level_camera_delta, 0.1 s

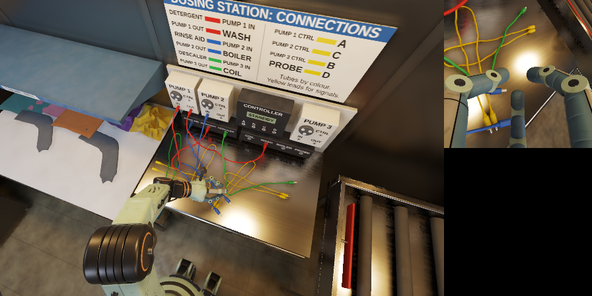R -21 857 267, 83 54 14, 21 -7 -97, 25, tips 0 -20 146, 18 10 146, -18 10 146. Base. Camera 1909, -2 88 48, 100 2 0

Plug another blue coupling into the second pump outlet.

R493517477492516506501i500501500m500500500
